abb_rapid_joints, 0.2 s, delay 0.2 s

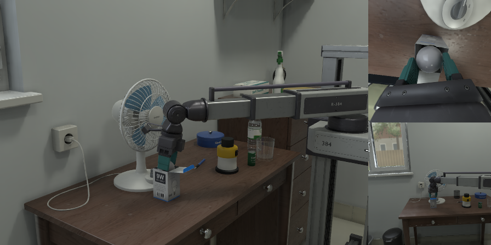R joints 36 150 140 -5 -83 36, 617 -433 884, 5 -15 -99, -95 -31 0, 55. Torso joints 595. Camera 1605 379 1331, -78 -58 -23, -60 80 0
MoveAbsJ [36.0,150.3,139.8,-5.4,-82.6,36.0], vmax, fine, tool0;
g_MoveTo 55.1;
Set_torso [594.9];

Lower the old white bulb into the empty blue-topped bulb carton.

g_MoveTo 70.1;
